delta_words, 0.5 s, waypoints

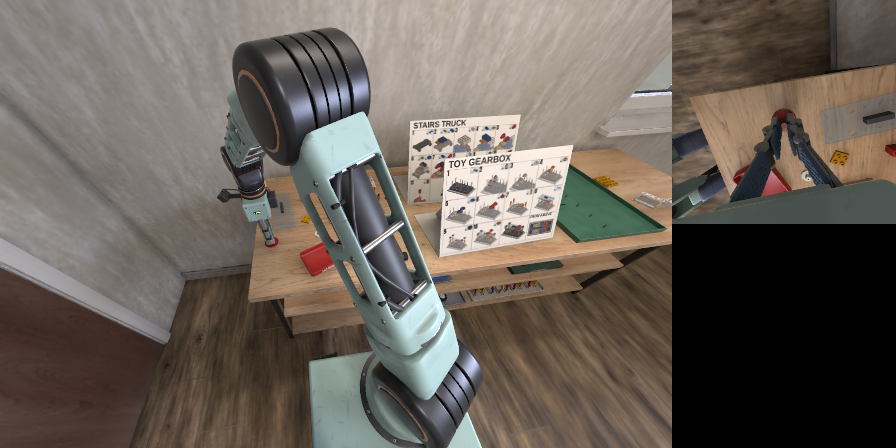R -210 550 443, 0 100 0, -26 0 97, 11. Base. Head -8 48. Camera 605, 0 74 67, 100 0 0

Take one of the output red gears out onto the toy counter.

R left 1 down 17 away 2 tipaway 0 close 11 E501499
